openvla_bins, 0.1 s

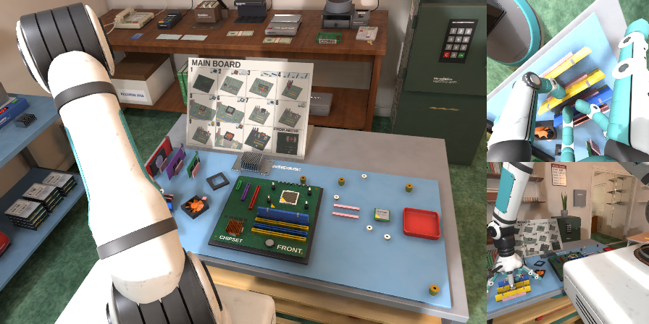R -279 137 1036, 10 75 65, 30 -65 70, 23, tips 0 -20 133, 111 -36 131, 12 16 132, -11 16 133, -113 -37 129. Base. Camera 792, -10 -75 -65

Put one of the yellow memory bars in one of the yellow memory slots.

128 129 129 128 128 128 38 128 128 128 128 128 128 128 128 128 128 128 128 128 128 128 128 128 128
